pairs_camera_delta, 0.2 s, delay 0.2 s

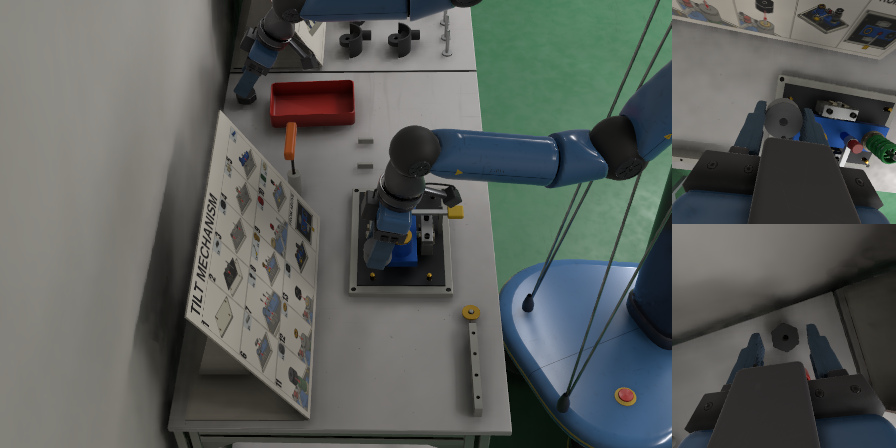R -182 -293 1948, -45 53 72, 18 -73 66, 56. L 66 40 1558, -22 65 73, 4 -74 68, 45. Base. Camera 1286, -4 -67 -74

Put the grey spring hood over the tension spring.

R: position x=+0 y=+0 z=+0 | L: position x=+27 y=-117 z=+48 rotation rx=+0.2 ry=+0.4 rz=-0.2 grip=-10 | base forward=+0 left=+0 turn_left=+0.0
